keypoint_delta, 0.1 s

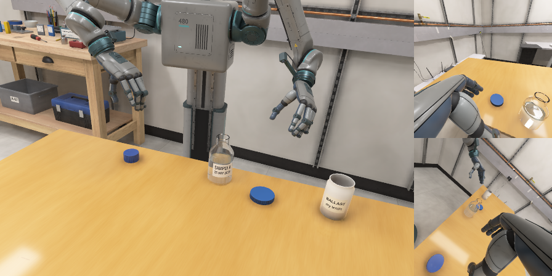R -194 294 782, -1 100 -1, 93 0 -38, 69, tips 15 6 122, 21 89 123, 4 91 123, -12 92 119, -28 91 103. L 236 340 801, -55 81 -20, -34 0 94, 86, tips 15 1 123, 21 -99 121, 4 -100 123, -13 -102 119, -28 -99 100. Camera 507, 3 45 89, 100 -6 0

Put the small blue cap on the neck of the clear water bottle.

R488548531491500473513500533t500499500i500501500m500500500r500499500l500500500 L470551505458461482471461475t500505499i500499500m500499500l500500500
